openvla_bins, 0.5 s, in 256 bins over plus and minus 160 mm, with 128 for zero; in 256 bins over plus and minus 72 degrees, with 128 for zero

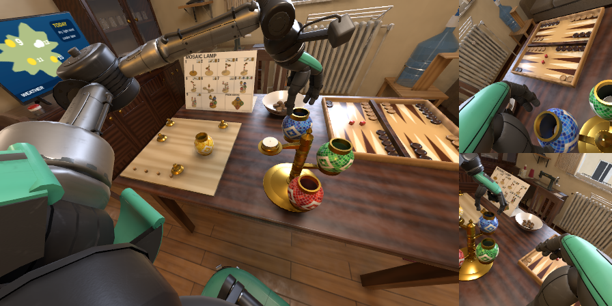R 445 -42 149, -25 57 78, -14 -82 55, 96, tips 15 -12 123, 21 106 124, 4 106 125, -13 107 122, -28 104 102. L 186 -128 403, 12 70 70, -81 48 -35, 62, tips 15 -8 124, 24 -85 125, 6 -85 125, -10 -40 65, -21 -38 59. Base. Head 35 37. Camera 475, -11 -69 -72

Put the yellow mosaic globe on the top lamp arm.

128 128 128 128 128 128 255 128 128 128 128 128 128 128 128 128 128 128 128 128 128 128 58 120 152 132 147 147 165 128 128 128 128 128 128 128 128 128 128 128 128 128 128 128 128 128 128 128 128
